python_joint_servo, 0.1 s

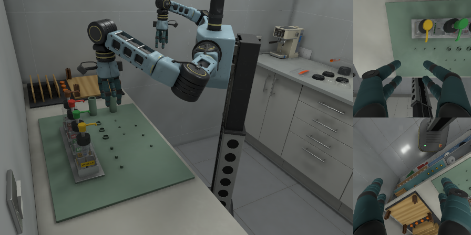R joints 154 85 -130 126 -71 106 132, 340 -331 347, 0 0 -100, 0 100 0, 112, tips 19 -66 131, 19 66 131, -19 66 131, -19 -66 131. L joints 85 87 -63 104 -83 114 -38, 379 448 338, -5 -1 -100, 55 -83 -2, 43, tips 19 30 131, 19 -30 132, -19 -30 131, -19 30 131. Torso joints 800. Base. Camera 78 1253 736, 8 -87 -48, -99 -12 6
right.servo_j([2.691, 1.479, -2.264, 2.205, -1.240, 1.857, 2.311])
right.gripper.move(0.112)
right.move_thumb(0.019, -0.066, 0.131)
right.move_index(0.019, 0.066, 0.131)
right.move_middle(-0.019, 0.066, 0.131)
right.move_ring(-0.019, -0.066, 0.131)
left.servo_j([1.483, 1.518, -1.107, 1.807, -1.454, 1.981, -0.669])
left.gripper.move(0.043)
left.move_thumb(0.019, 0.030, 0.131)
left.move_index(0.019, -0.030, 0.132)
left.move_middle(-0.019, -0.030, 0.131)
left.move_ring(-0.019, 0.030, 0.131)
torso.move(0.800)
base.move(0.000, 0.000, 0.000)

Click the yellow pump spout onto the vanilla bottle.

right.servo_j([2.692, 1.481, -2.263, 2.206, -1.240, 1.858, 2.312])
left.servo_j([1.480, 1.525, -1.110, 1.813, -1.447, 1.980, -0.668])
left.gripper.move(0.042)
left.move_thumb(0.019, 0.029, 0.131)
left.move_index(0.019, -0.029, 0.132)
left.move_ring(-0.019, 0.030, 0.132)
